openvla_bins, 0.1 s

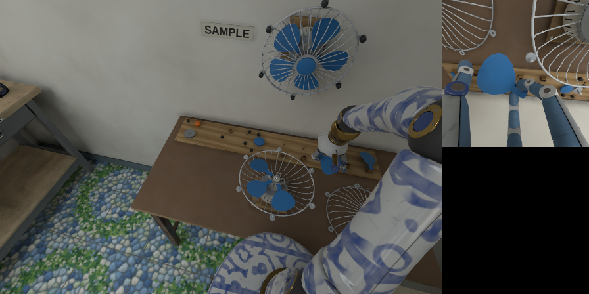R 377 34 759, 11 42 90, -76 -54 35, 59, tips 0 -86 146, 12 4 146, -12 3 147. Base. Camera 1547, 0 -63 -78

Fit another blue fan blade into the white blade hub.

118 127 123 122 111 93 79 128 128 128 128 128 128 128 128 128 128 128 128
